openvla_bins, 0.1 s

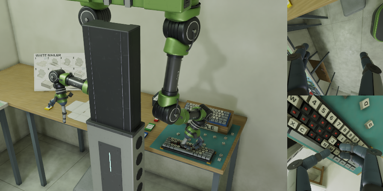R 278 302 1781, 8 87 49, 95 -21 22, 20, tips 0 -19 130, 12 18 130, -12 18 131. L -514 103 1865, -33 76 56, 67 60 -44, 126, tips 0 75 145, 12 -74 147, -12 -74 147. Base. Camera 1933, 0 -89 -47

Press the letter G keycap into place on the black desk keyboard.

129 129 129 128 128 127 40 128 128 128 128 128 128 128 128 128 128 128 128 128 128 128 255 128 128 128 128 128 128 128 128 128 128 128 128
